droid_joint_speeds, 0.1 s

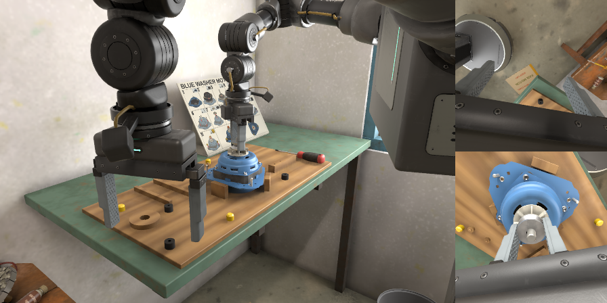R joints 104 40 -118 119 -68 0 129, 454 -277 141, 0 0 -100, -61 79 0, 37. L joints 113 41 -114 130 -72 7 86, 420 272 205, 0 0 -100, 100 1 0, 110. Torso joints 766. Base. Camera 217 611 430, 27 -91 -32, -96 -29 -1

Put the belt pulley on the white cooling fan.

[0.00, 0.00, 0.00, 0.02, 0.00, -0.02, 0.02, 0.54, 0.00, 0.00, 0.00, 0.01, 0.00, 0.00, 0.00, 0.00, 0.000, 0.000, 0.000, 0.00]
